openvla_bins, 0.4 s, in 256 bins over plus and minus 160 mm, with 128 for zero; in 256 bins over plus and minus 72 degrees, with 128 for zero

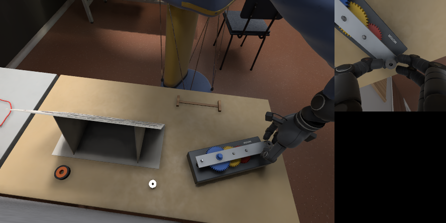R 358 122 591, -4 52 85, 57 -69 45, 28, tips 0 -26 158, 15 24 160, -15 24 160. Base. Camera 1472, 4 -53 -85

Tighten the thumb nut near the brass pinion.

129 128 128 131 88 63 46 128 128 128 128 128 128 128 128 128 128 128 128
